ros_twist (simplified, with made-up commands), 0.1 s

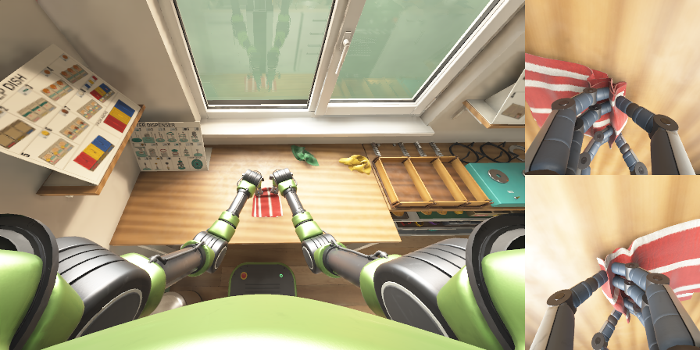R 565 -65 805, -6 15 -99, -99 10 8, 3, tips 0 -14 144, 12 7 145, -12 6 147. L 557 16 803, -6 -16 -99, 100 5 -7, 2, tips 0 12 142, 12 -10 144, -12 -5 147. Base. Head 0 58. Camera 101 0 1708, 53 0 -85, 0 -100 0

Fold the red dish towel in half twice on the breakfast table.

right_twist: {linear: {x: 0.028, y: 0.000, z: -0.007}, angular: {x: 0.00, y: 0.00, z: 0.00}}
right_gripper: {position: 0.000}
right_thumb: {thumb_x: 0.000, thumb_y: 0.000, thumb_z: 0.000}
right_index: {index_x: 0.000, index_y: 0.000, index_z: 0.000}
right_middle: {middle_x: 0.000, middle_y: 0.000, middle_z: 0.000}
left_twist: {linear: {x: 0.038, y: -0.001, z: -0.006}, angular: {x: 0.00, y: 0.00, z: 0.00}}
left_gripper: {position: 0.000}
left_thumb: {thumb_x: 0.000, thumb_y: 0.000, thumb_z: 0.000}
left_index: {index_x: 0.000, index_y: 0.000, index_z: 0.000}
left_middle: {middle_x: 0.000, middle_y: 0.000, middle_z: 0.000}
cmd_vel: {linear: {x: 0.000, y: 0.000}, angular: {z: 0.00}}
head: {pan: 0.00, tilt: 0.00}
